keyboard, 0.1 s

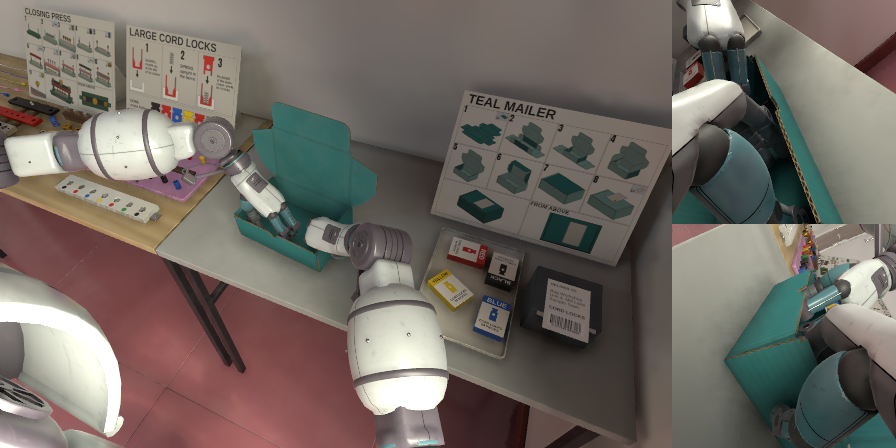R -27 713 582, 12 81 57, -90 -16 41, 11, tips 21 46 149, 30 79 153, 6 77 153. L -181 725 634, 2 100 4, -85 -1 52, 56, tips 21 -20 153, 30 -97 155, 6 -96 154. Base. Camera 1548, -2 74 67, 100 3 0

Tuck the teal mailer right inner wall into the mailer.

R> f1 w1 k1 e2 l2 x11 middle -1 -1 0 L> z4
